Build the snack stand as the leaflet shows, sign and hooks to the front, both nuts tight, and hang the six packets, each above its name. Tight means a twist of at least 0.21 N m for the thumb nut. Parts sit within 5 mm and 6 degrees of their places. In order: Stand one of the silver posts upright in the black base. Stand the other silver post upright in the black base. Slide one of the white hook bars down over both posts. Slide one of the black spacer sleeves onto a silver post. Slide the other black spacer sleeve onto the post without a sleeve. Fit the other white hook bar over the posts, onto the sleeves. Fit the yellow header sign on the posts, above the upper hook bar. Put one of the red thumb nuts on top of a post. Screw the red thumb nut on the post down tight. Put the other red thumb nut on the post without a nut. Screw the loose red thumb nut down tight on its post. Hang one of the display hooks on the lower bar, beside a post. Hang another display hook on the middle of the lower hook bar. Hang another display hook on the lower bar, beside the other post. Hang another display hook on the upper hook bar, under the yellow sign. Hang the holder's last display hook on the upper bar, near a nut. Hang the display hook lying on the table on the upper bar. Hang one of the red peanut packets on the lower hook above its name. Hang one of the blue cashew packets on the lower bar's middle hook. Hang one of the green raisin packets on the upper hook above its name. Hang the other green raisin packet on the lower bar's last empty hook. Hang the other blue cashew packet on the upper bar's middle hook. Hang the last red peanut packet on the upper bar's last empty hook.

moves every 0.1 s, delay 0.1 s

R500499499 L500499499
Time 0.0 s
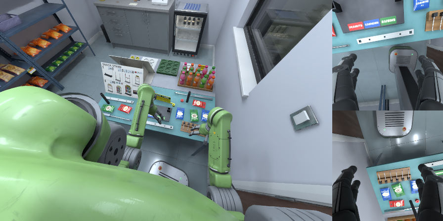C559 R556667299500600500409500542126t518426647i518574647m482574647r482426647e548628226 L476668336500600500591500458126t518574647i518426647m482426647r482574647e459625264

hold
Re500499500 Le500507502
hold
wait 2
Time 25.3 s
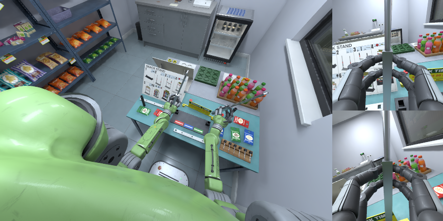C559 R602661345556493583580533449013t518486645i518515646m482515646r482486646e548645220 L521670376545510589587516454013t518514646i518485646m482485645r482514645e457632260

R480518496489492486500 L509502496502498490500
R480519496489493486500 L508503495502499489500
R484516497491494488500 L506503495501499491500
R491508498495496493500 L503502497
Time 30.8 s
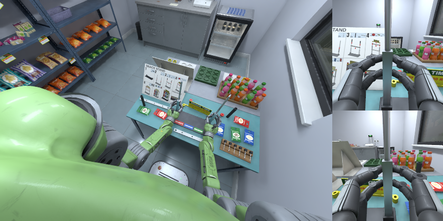C559 R592686344543499590590500457013t518486645i518515646m482514646r482486646e548646223 L526686375543499590590501457013t518514646i518485646m482485645r482514645e464638270

R499502499 L500502499
R499503498 L500502500
R500503498 L499502500
R500503499 L499502500
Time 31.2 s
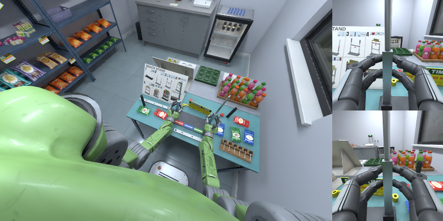C559 R592688344543499590590500457013t518486645i518515646m482514646r482486646e549646224 L527688375543499590590501457013t518514646i518485646m482485645r482514645e464639270

R499503499 L499502499
R499503499 L499502499
R499502498 L500502499
R499503498 L500502499
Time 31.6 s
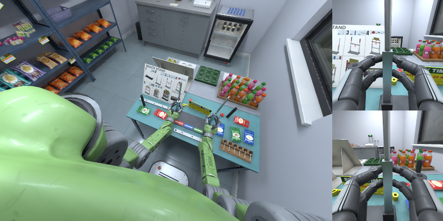C559 R592689344543499590590500457013t518486645i518514646m482514646r482486646e549646225 L526689375543499590590500457013t518514646i518485646m482485645r482514645e465639271

R499504499
R500499499 L500499500
R500499499 L499499500
hold
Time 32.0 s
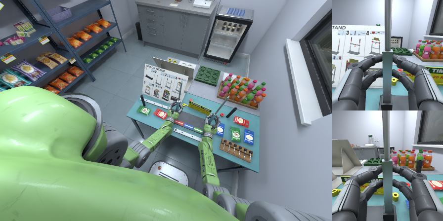C559 R592689344543499590590500457013t519486645i518514646m482514646r482486646e549646226 L527689376543499590590501457013t519514646i518485646m482485645r482514645e465639272

hold
hold
hold
Rt500522489i500466481m500467480r500532482 Lt500478489i500535480m500533482r500469484
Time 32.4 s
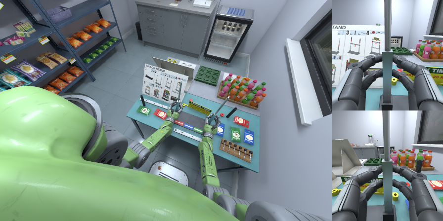C559 R592689344543499590590500457013t519486645i518514646m482514646r482486646e549646225 L526689376543499590590500457013t519514646i518485646m482485645r482514645e465639271

Rt500505498i500491497m500491497r500509497 Lt500495498i500509497m500509497r500492498
Rt500499500i500501500m500501500r500499500 Lt500501500i500499500m500499500r500501500
Rt500499500i500501500m500501500 Lt500501500i500499500m500499500
Rt500499500i500501500m500501500r500499500 Lt500501500i500499500m500499500r500501500
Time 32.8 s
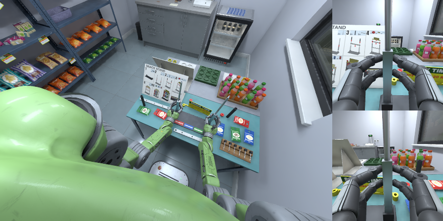C559 R592689344543499590590500457017t519484646i518516647m482516646r482483646e549646225 L526689376543500590590501457017t519516646i518483646m482484646r482517646e465639271

Rt500498500i500501500m500501500r500499500 Lt500502500i500499500m500499500r500501500
Rt500493500i500508500m500507500r500493500 Lt500507500i500494500m500493500r500506500
Rt500487500i500513499m500513499r500487499 Lt500512500i500488500m500487500r500513500
Rt500491501i500510500m500510500r500489500 Lt500510500i500490500m500490500r500511500
Rr500494500 Lr500507500
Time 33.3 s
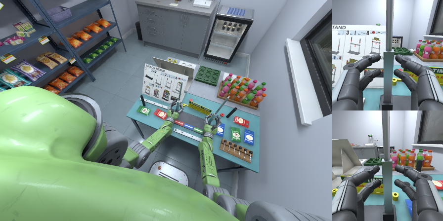C559 R592689344543499590590500457036t519473646i518526646m482525646r482475646e549646225 L526689376543499590590501457035t519526647i518475647m482475646r482525646e465639271

Rt500499500 Lm500498501r500502500
hold
hold
hold
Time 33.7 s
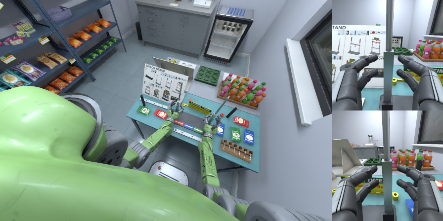C559 R592689344543499590590500457042t519471646i518529647m482528646r482471646e549646225 L526689376543499590590501457042t519529646i518471647m482471647r482529646e465639271

hold
hold
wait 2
Re500499500 Le498505497
Le496508494
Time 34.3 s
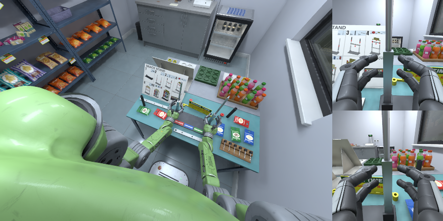C559 R592689344543499590590500457042t519471646i518529647m482528646r482471646e549646225 L526689376543499590590501457042t519529646i518471647m482471647r482529646e465639271

Re500502499 Le496510494
R499499499
Re500498500 Le497507496
R498499496 L498499495
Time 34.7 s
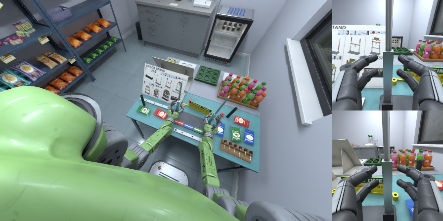C559 R592689344543499590590500457042t519471646i518529647m482528646r482471646e549646225 L526688376543499590590501457042t519529646i518471647m482471647r482529646e463642269

R495494488 L495498488
R491491477 L491496478
R488487467 L486492470
R490484463 L480489467500500499500
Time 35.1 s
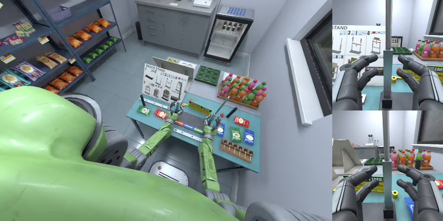C559 R589687339543500590590500457042t519471646i518529647m482528646r482471646e547646218 L524688371543500590590501457042t519529646i518471647m482471647r482529646e459643263

R498481465e495497476 L475487474e478498467
R508479470e488492469 L471484485
R516476474e483494473 L469480495
R521477478499500500500 L467478501
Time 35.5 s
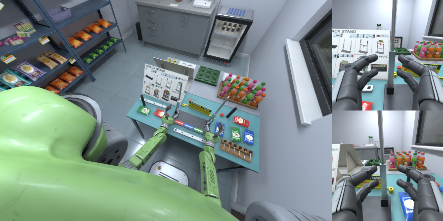C559 R589680326543500590590500457042t519471646i518529647m482528646r482471646e543643204 L515683362543500590590500457042t519529646i518471647m482471647r482529646e450643251

R522483484497501499500 L467477504500499501500
R522491491493502497500 L468482506499498503500
R520500498489503496500 L473492511499497506500
R518505503487504495500 L479502516498495508500
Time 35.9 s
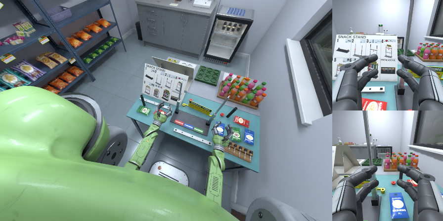C559 R597673319544504590590496457042t519471646i518529647m482528646r482471646e536641199 L501674363542501591591501458042t519529646i518471647m482471647r482529646e450640241

R516509506485503495500 L485510520496494511500
R515509507484503496500 L489513522495493513500
R513509507483502496500 L490514523495493514500
R512508505483501496500 L492515521494495514500
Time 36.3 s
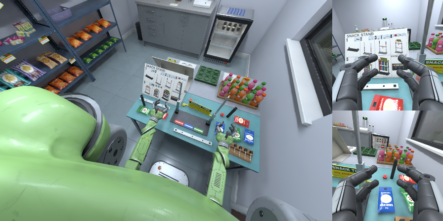C559 R604676320548520585587481455042t519471646i518529647m482528646r482471646e537642202 L494677371534511593592514465042t519529646i518471647m482471647r482529646e453640244

R511507503484500497500 L492514518494496514500
R510506502486499497500 L491512516494496513500
R509505502485498497500 L491512516493496513500
R509505502484497498500 L491513517492496513500
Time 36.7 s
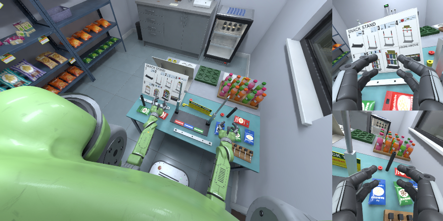C559 R609680322550536579586467461042t519471646i518529647m482528646r482471646e540642207 L490684379525524594590530468042t519529646i518471647m482471647r482529646e455643250

R508504502484496498500 L490513517491497514500
R507504502484495498500 L490513516490499514500
R506503501484494499500 L491511515490500513500
R505501500484494499500 L491510513490500513500
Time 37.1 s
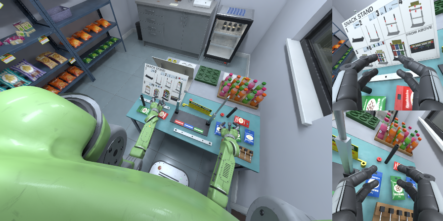C559 R612683322547552571587457475042t519471646i518529647m482528646r482471646e543642212 L486690387515539591584544467042t519529646i518471647m482471647r482529646e457643259

R504500499484493499500 L491509512490501513500
R503500499485492499500 L492509510489502513500
R503499499486491499500 L493508510489503512500
R502499498486490500500 L494507511489503511500
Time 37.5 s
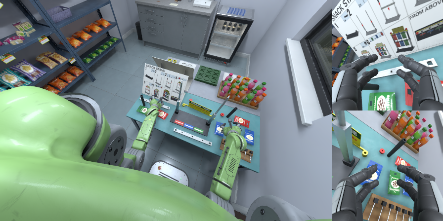C559 R614684322540567562588452495042t519471646i518529647m482528646r482471646e546641218 L482695392508554584573554459042t519529646i518471647m482471647r482529646e459642267

R501497498486489500500 L494506510488504511500
R501496498487489500500 L494505510488505511500
R500496497487489500500 L494504509488506510500
R500494497488488500500 L495504508488507509500
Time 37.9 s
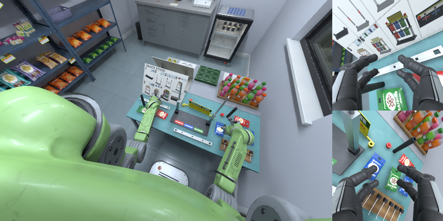C559 R614684321532578553586453518042t519471646i518529647m482528646r482471646e550640224 L480698396502567574561558446042t519529646i518471647m482471647r482529646e462640276

R500494496488488500500 L496503507489507509500
R500493496489487500500 L496503506489508509500
R500493496489487501500 L496502505488509508500
R500493495489487501500 L497500504488509507500
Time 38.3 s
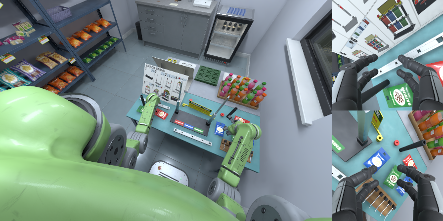C559 R614682320523587544581458541042t519471646i518529647m482528646r482471646e555638230 L478701399499578562546556431042t519529646i518471647m482471647r482529646e463637286

R500492495490486500500 L497499504488509507500
R500491494491486500500 L496498504489510506500
R500490494491486501500 L496496504489511505500
R499489494491485501500 L497496503489511505500
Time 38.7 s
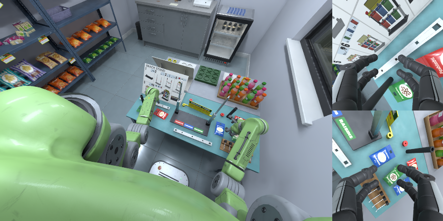C559 R614679317514593535571466562042t519471646i518529647m482528646r482471646e559636235 L476701401498587549530547417042t519529646i518471647m482471647r482529646e464633295

R500489494491485500500 L498494503489511505500
R501489493491485500500 L498494502489512504500
R501488493492485500500 L497493502489512504500
R501488493492485500500 L497494501490512503500
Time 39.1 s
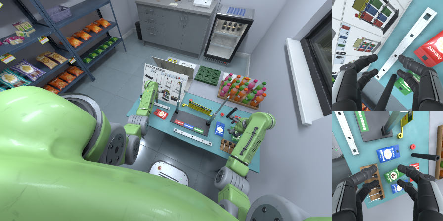C559 R614674315507597525555475579042t519471646i518529647m482528646r482471646e563632240 L475699402499594535512535407042t519529646i518471647m482471647r482529646e465628305

R501487493493485500500 L498493500490513503500
R501488492493485501500 L498492500490513502500
R501489491493484500500 L498490500491513502500
R502488492493484500500 L498490500491513501500
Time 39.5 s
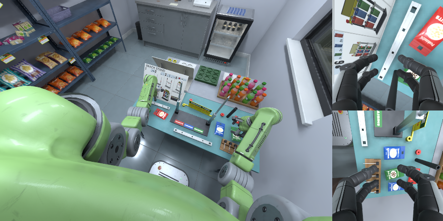C559 R614670311502599516536485592042t519471646i518529647m482528646r482471646e566629243 L474697403499598521492521403042t519529646i518471647m482471647r482529646e465622314

R503487491493485500500 L497489499491514501500
R504486491494485500500 L496489499491514501500
R504488492494486500500 L497490499492513501500
R505489493495487500500 L498490499493511500500
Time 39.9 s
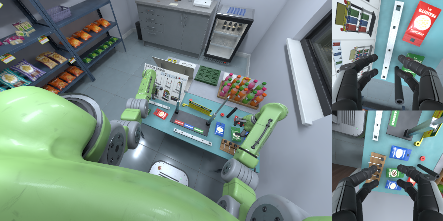C559 R615664308500600507514493599042t519471646i518529647m482528646r482471646e568625246 L473693402500600508472508404042t519529646i518471647m482471647r482529646e465615321

R504491495496490500500 L499492498495508500500
R503493496497493500500 L499494498496506500500
hold
L499497499
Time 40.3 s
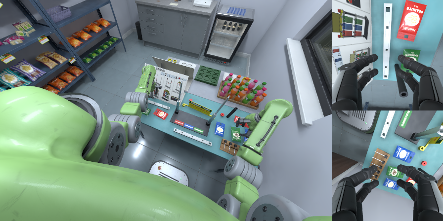C559 R617661306499600500499500600042t519471646i518529647m482528646r482471646e570622248 L473690402500600500460500408042t519529646i518471647m482471647r482529646e465610326

hold
hold
hold
R500503499e501504502 L500502499e501502502
R500509499e501510502 L500509499e501508502
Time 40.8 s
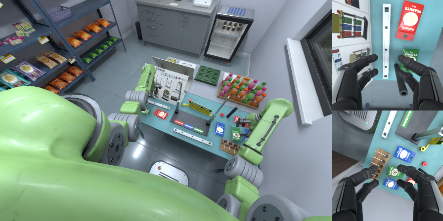C559 R617661306499600500498500600042t519471646i518529647m482528646r482471646e571621248 L473690402500600500459500409042t519529646i518471647m482471647r482529646e465610327

R500517499e500517501 L500517498e501516502
R500523499e500522501 L500522499e501520502
R499528499e500526501 L500527499e501522503
R500526499e500526501 L500526499e501522503
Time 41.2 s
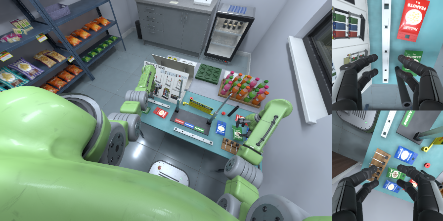C559 R617662306499600500498500600042t519471646i518529647m482528646r482471646e570620248 L473691402500600500459500409042t519529646i518471647m482471647r482529646e465608327

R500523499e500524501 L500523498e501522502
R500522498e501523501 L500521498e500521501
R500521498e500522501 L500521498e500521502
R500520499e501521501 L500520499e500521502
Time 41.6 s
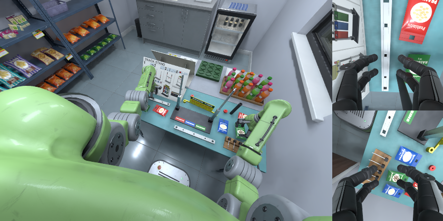C559 R617662306499600500498500600042t519471646i518529647m482528646r482471646e570621248 L473692402500600500459500409042t519529646i518471647m482471647r482529646e465608327

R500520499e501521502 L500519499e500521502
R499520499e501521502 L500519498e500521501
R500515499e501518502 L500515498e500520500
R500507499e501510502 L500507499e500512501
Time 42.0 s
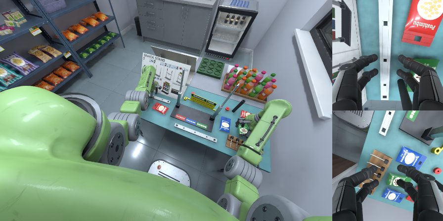C559 R617662306499600500498500600042t519471646i518529647m482528646r482471646e570621248 L473691402500600500459500409042t519529646i518471647m482471647r482529646e465609327

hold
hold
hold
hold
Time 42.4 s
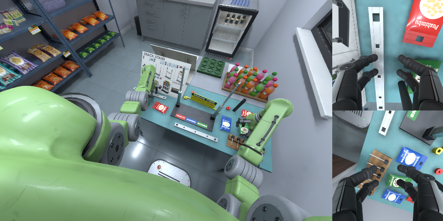C559 R617661306499600500498500600042t519471646i518529647m482528646r482471646e571622248 L473690402500600500459500409042t519529646i518471647m482471647r482529646e465610327

hold
L499499499t500499500i500502500m500502499r500499500
L498499501t500494499i500508498m500509498r500492499
L497499502t500499500i500502500m500502500r500499500
L497500503i500499500
